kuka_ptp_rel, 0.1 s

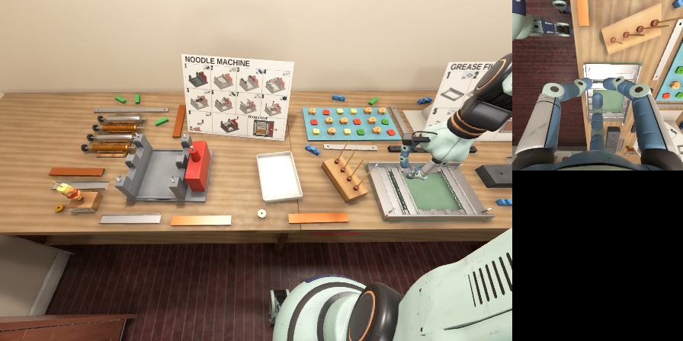R joints 32 7 118 5 54 -6, 337 -194 235, 0 4 -100, 87 -49 -2, 20, tips 0 -18 146, 15 9 146, -16 9 146. Torso joints 321. Base. Head 0 57. Camera 38 210 696, 54 0 -84, 0 -100 0

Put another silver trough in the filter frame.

PTP_REL {A1 -3.66, A2 -1.52, A3 0.22, A4 -0.15, A5 0.86, A6 -2.45}
GRIP(19.7)
